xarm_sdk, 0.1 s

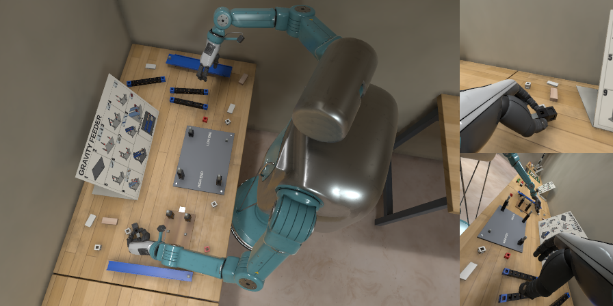R 482 -277 220, 0 0 -100, 22 98 0, 60, tips 15 9 125, 21 84 126, 4 84 125. L 499 400 45, 52 -48 -71, -68 -74 0, 7, tips 15 -31 124, 15 -62 125, 7 -44 64. Base. Camera 170 419 1282, 9 -35 -93, -93 -37 5
right.set_servo_cartesian([482.3, -276.7, 220.2, 179.9, 0.1, 167.4])
right.set_gripper_position(531)
right.move_thumb(15.2, 9.4, 124.6)
right.move_index(21.0, 84.3, 125.6)
right.move_middle(4.3, 84.4, 125.2)
left.set_servo_cartesian([499.4, 400.0, 45.3, 179.7, -45.0, -42.5])
left.set_gripper_position(62)
left.move_thumb(15.1, -31.1, 123.7)
left.move_index(15.5, -61.6, 125.2)
left.move_middle(6.8, -44.5, 63.6)
base.move(0.0, 0.0, 0.0)

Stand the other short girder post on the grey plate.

right.set_servo_cartesian([482.0, -276.5, 220.4, 179.9, 0.1, 167.4])
right.set_gripper_position(529)
right.move_thumb(15.4, 9.2, 124.2)
right.move_index(20.9, 85.0, 125.6)
right.move_middle(4.2, 84.2, 125.0)
left.set_servo_cartesian([498.5, 399.7, 51.3, 179.7, -45.0, -42.5])
left.set_gripper_position(0)
left.move_thumb(15.4, -37.7, 122.2)
left.move_index(16.4, -55.4, 123.5)
left.move_middle(6.8, -44.5, 63.5)
